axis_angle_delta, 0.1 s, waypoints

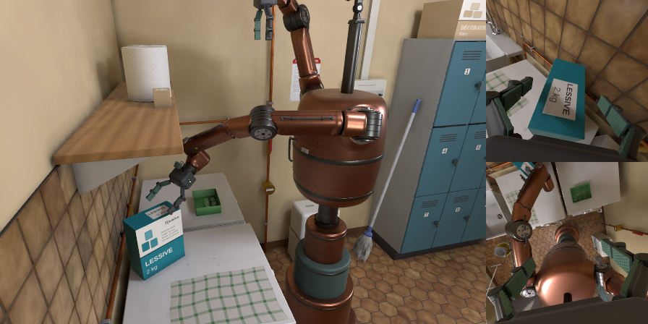R 341 -95 874, 0 0 -100, 0 -100 0, 138. L 819 82 264, 71 47 -53, 55 -83 0, 138. Camera 733 1153 890, -22 -89 -39, -97 24 0

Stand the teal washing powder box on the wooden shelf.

right position: 0.0 0.0 0.0
left position: 1.2 0.8 -2.1; rotation: -0.06 0.12 -0.99 4.3
